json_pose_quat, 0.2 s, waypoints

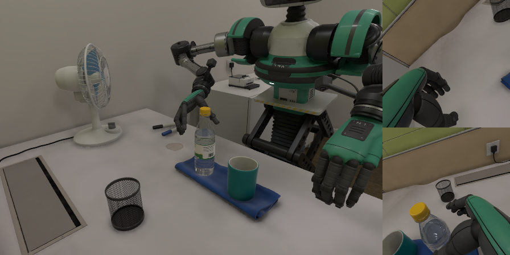R 490 -60 165, 26 75 -61, 95 -32 0, 96, tips 15 -10 124, 21 103 125, 4 104 125, -13 104 122, -28 103 103. L 534 331 160, 0 0 -100, -100 9 0, 42, tips 15 -18 124, 21 -75 125, 4 -75 125, -13 -75 122, -27 -78 109. Camera 957 419 441, -61 -68 -39, -73 68 -3
{"right": {"position": [0.490, -0.060, 0.165], "rotation": [0.257, -0.729, -0.522, -0.360], "gripper": 0.096, "thumb": [0.015, -0.010, 0.124], "index": [0.021, 0.103, 0.125], "middle": [0.004, 0.104, 0.125], "ring": [-0.013, 0.104, 0.122], "little": [-0.028, 0.103, 0.103]}, "left": {"position": [0.534, 0.331, 0.160], "rotation": [0.001, 0.674, -0.739, 0.000], "gripper": 0.042, "thumb": [0.015, -0.018, 0.124], "index": [0.021, -0.075, 0.125], "middle": [0.004, -0.075, 0.125], "ring": [-0.013, -0.075, 0.122], "little": [-0.027, -0.078, 0.109]}}

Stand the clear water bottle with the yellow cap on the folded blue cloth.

{"right": {"position": [0.479, -0.096, 0.182], "rotation": [0.257, -0.729, -0.523, -0.360], "thumb": [0.016, -0.010, 0.123], "middle": [0.004, 0.105, 0.125], "ring": [-0.012, 0.105, 0.122], "little": [-0.028, 0.103, 0.104]}, "left": {"middle": [0.004, -0.076, 0.125], "little": [-0.028, -0.077, 0.109]}}
